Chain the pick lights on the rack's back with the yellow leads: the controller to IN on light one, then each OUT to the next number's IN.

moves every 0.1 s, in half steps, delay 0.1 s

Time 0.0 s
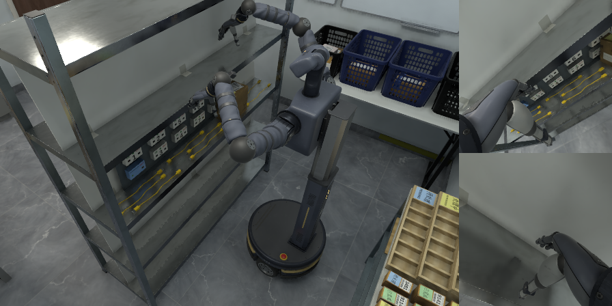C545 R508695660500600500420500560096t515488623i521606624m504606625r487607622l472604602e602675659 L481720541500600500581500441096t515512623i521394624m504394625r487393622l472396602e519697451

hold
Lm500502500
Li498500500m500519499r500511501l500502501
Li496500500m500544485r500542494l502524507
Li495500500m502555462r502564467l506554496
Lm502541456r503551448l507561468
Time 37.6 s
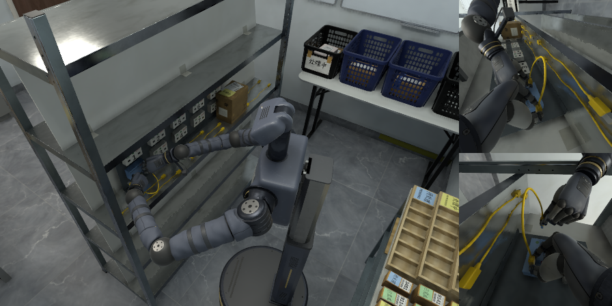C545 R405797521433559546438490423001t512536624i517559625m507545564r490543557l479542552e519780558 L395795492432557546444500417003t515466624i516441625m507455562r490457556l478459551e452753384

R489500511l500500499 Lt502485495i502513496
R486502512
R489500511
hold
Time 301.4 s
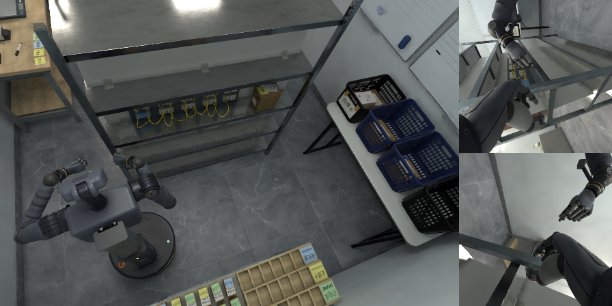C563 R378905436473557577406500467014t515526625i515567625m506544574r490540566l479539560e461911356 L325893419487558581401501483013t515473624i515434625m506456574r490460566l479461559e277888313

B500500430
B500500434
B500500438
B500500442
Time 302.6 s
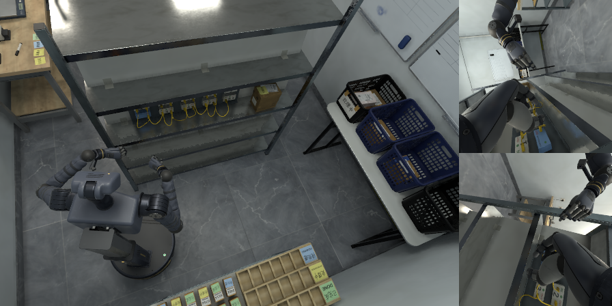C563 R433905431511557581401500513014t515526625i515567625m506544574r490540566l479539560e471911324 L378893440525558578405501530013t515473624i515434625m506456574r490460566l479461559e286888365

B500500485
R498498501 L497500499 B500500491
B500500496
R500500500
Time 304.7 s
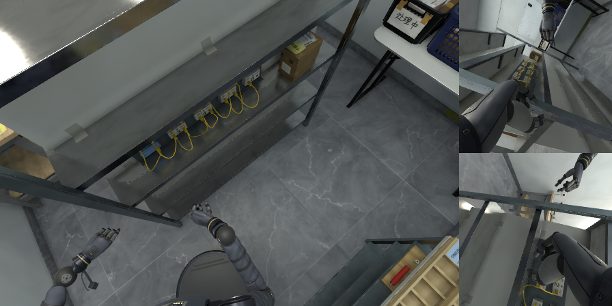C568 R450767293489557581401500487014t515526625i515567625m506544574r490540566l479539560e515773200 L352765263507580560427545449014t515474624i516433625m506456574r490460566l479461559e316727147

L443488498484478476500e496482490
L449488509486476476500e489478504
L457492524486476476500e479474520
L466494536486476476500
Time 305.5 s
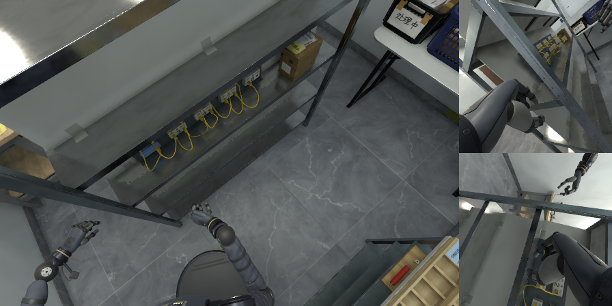C568 R450768293489557581401500487014t515526625i515567625m506544574r490540566l479539560e515773200 L332762272522587544472549418014t515474624i516433625m506456574r490460566l479461559e309715155

L470496540486478476500
L468496540486478476500
L468496540486476476500
L468498540486476476500
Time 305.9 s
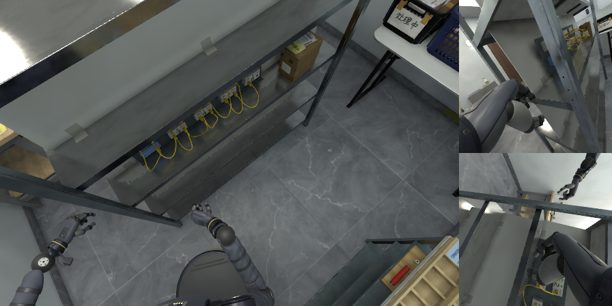C568 R450767293489557581401500487014t515526625i515567625m506544574r490540566l479539560e515773200 L326761280532586539496542409014t515474624i516433625m506456574r490460566l479461559e305710164

L468498540486478476500
L468498540486478476500
L468498538484476476500
L470498538484476476500
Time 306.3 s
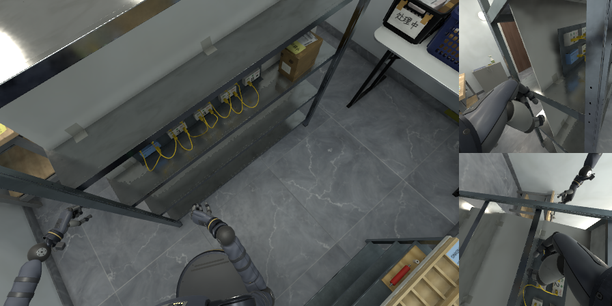C568 R450767293489557581401500487014t515526625i515567625m506544574r490540566l479539560e515773200 L319761289541584536519530407014t515474624i516433625m506456574r490460566l479461559e305714172

L470498538485476474500
L470498538485478474500
L470498536486478476500
L470498536486476476500
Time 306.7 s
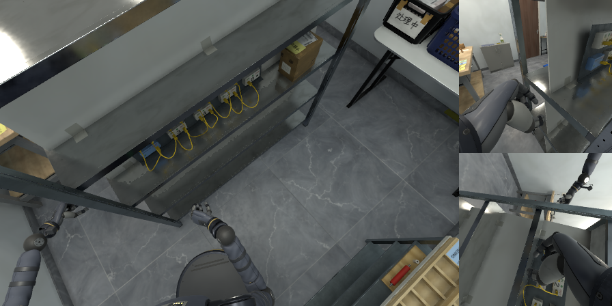C568 R450767293489557581401500487014t515526625i515567625m506544574r490540566l479539560e515773200 L312760297552579534539514409014t515474624i516433625m506456574r490460566l479461559e306719181

L468498536486476476500
L468496536486476476500
L470496538484478476500
L472498535486480478500
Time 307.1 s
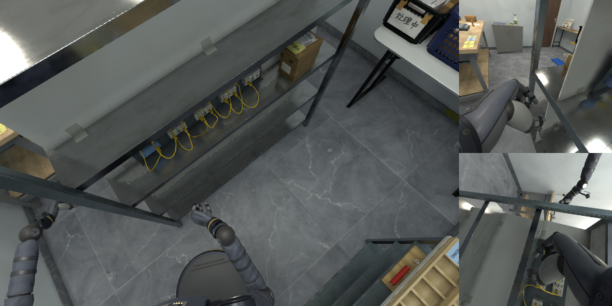C568 R450767293489557581401500487014t515526625i515567625m506544574r490540566l479539560e515773200 L306759304559573535554497416014t515474624i516433625m506456574r490460566l479461559e307721188

L483500521492486487500
hold
hold
hold
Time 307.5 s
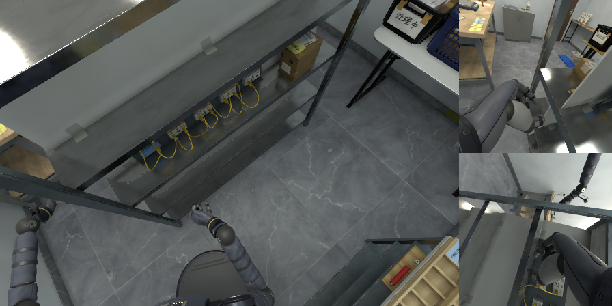C568 R450768293489557581401500487014t515526625i515567625m506544574r490540566l479539560e515773200 L303759309563569536561485422014t515474624i516433625m506456574r490460566l479461559e309722195

hold
hold
L500500502
L501500504
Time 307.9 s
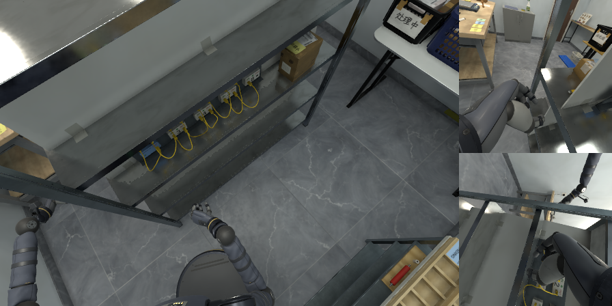C568 R450768293489557581401500487014t515526625i515567625m506544574r490540566l479539560e515773200 L303759309563569537561485422014t515474624i516433625m506456574r490460566l479461559e309722194

hold
hold
hold
B503500500
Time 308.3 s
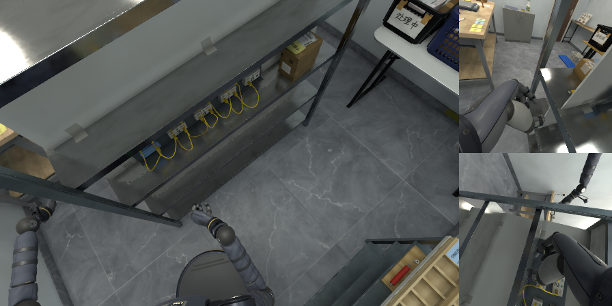C568 R450767293489557581401500487014t515526625i515567625m506544574r490540566l479539560e515773200 L303759310563569537561485422014t515474624i516433625m506456574r490460566l479461559e309722195

B512500500
B527500499
B541500499
B550500500
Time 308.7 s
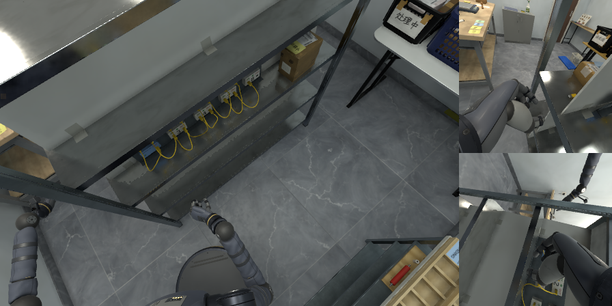C568 R448767303489557582401500487014t515526625i515567625m506544574r490540566l479539560e512773211 L301758319563569537561486422014t515474624i516433625m506456574r490460566l479461559e307722206

B553500500
B551500500
B543500500
B530500500
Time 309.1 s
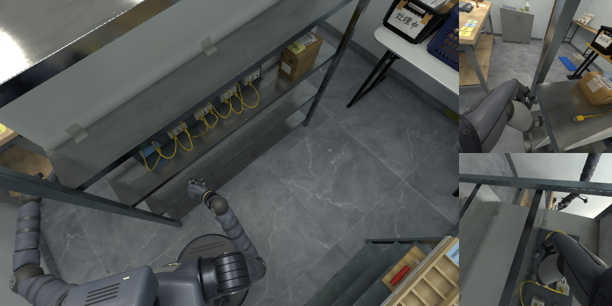C568 R443768323489558581401500487014t515526625i515567625m506544574r490540566l479539560e508773228 L296759340563569536561485422014t515474624i516433625m506456574r490460566l479461559e303722223

B514500500
hold
hold
hold
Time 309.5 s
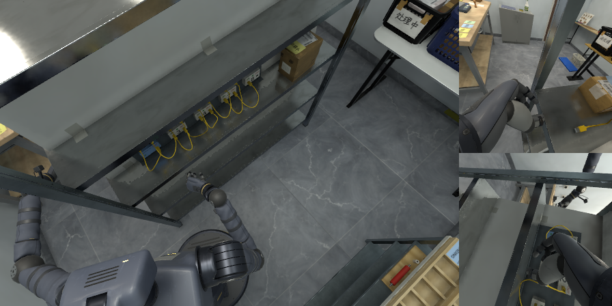C568 R442767328489557581401500487014t515526625i515567625m506544574r490540566l479539560e507773236 L295759345563569537561486422014t515474624i516433625m506456574r490460566l479461559e301722230

hold
hold
hold
hold
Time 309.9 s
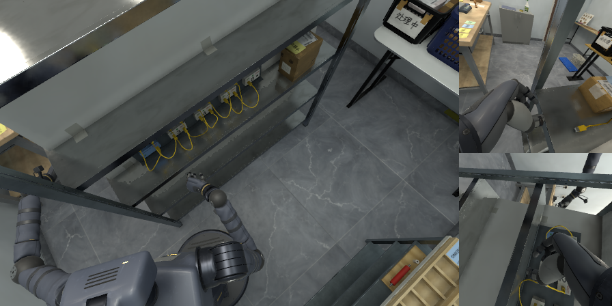C568 R442768329489557581401500487014t515526625i515567625m506544574r490540566l479539560e507773235 L295759345563569537561485422014t515474624i516433625m506456574r490460566l479461559e301722230

L520506499507512505500t500503500i500497500
L537516504514526508500
L544520507516532509500
L544518507518532509500i499499500
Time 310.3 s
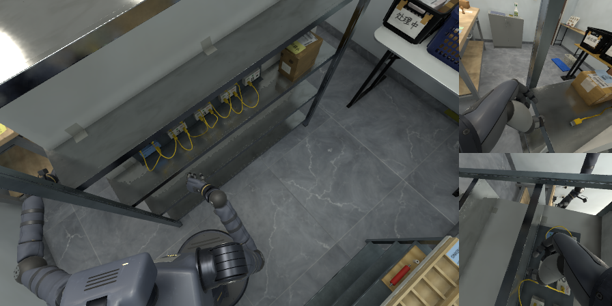C568 R442767328489557581401500487014t515526625i515567625m506544574r490540566l479539560e507773235 L301762346565569532549495413018t515477624i516430625m506456574r490460566l479461559e303726231

L545518504517530507500
L543516505516530507500
L544516507516532509500
L544516507518532509500
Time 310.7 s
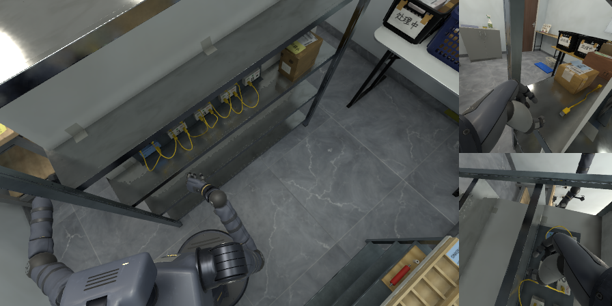C568 R442767328489557581401500487014t515526625i515567625m506544574r490540566l479539560e507773235 L310765346567570526530507405019t515477624i515430625m506456574r490460566l479461559e306731234

L546518506518530509500
L544516507516528509500
L545516512509518505500
L546516520502506502500
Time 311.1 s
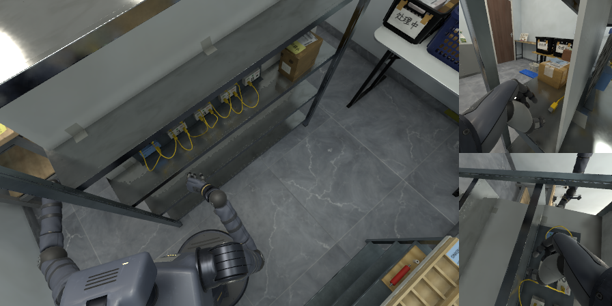C568 R442767328489557581401500487014t515526625i515567625m506544574r490540566l479539560e507773235 L321769348567571520507521402019t515477624i515430625m506456574r490460566l479461559e312737240

L549516524
L547512526
L545512525e511506516
L543514523e511504516
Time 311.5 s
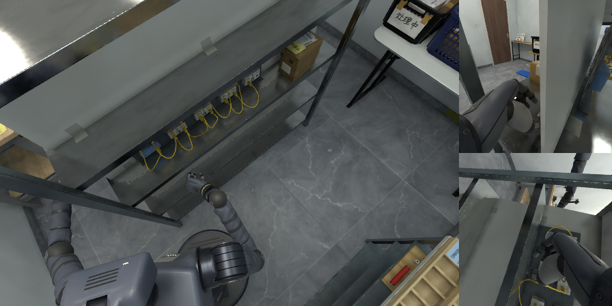C568 R442767328489557581401500487014t515526625i515567625m506544574r490540566l479539560e507773235 L330772353567571519506521402019t515477624i515430625m506456574r490460566l479461559e314739243

L527510514
hold
hold
hold
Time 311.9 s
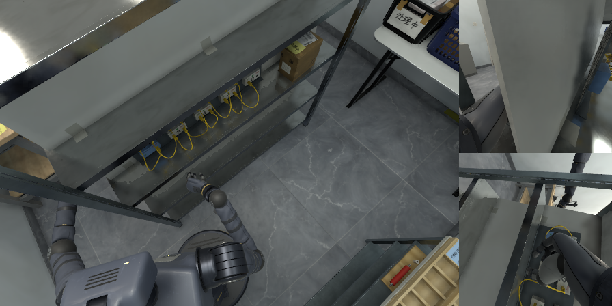C568 R442767328489557581401500487014t515526625i515567625m506544574r490540566l479539560e507773235 L335774356567572519507520402019t515477624i515430625m506456574r490460566l479461559e316740245

L500500500
L500502502
L500512502
L498522502
